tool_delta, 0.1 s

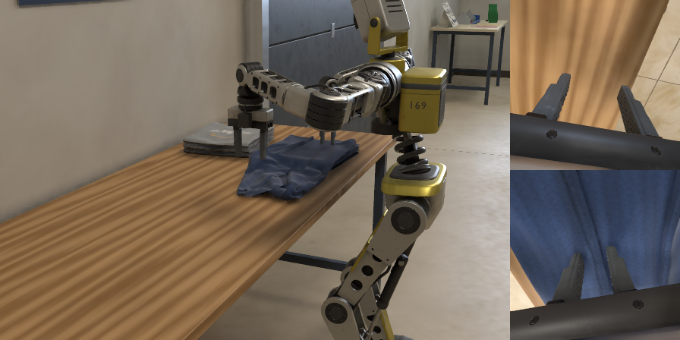R 263 595 2346, 0 100 0, -91 0 42, 29. L -16 454 1668, -1 100 0, 91 1 -42, 60. Base. Camera 1457, 0 29 96, 100 1 0

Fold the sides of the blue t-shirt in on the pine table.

R500509497500500500521 L500500500 B500500500
